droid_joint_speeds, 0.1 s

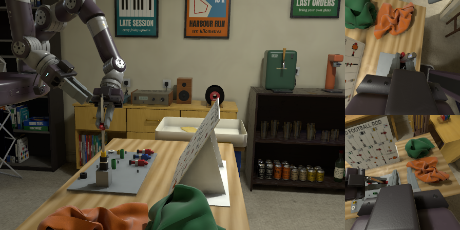R joints 5 0 37 135 1 -44 0, 431 -224 316, 79 -8 -61, -10 -100 0, 26. L joints -24 46 13 94 -101 -37 44, 450 -126 217, 0 -65 -76, -100 -1 0, 17. Torso joints 848. Base. Camera 797 -1168 466, -12 97 -20, 99 12 2

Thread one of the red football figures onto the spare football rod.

[0.00, 0.00, 0.00, 0.00, 0.00, 0.00, 0.00, 0.72, 0.01, 0.39, 0.15, -0.30, 0.32, 0.02, -0.40, 0.89, 0.000, 0.000, 0.000, 0.00]
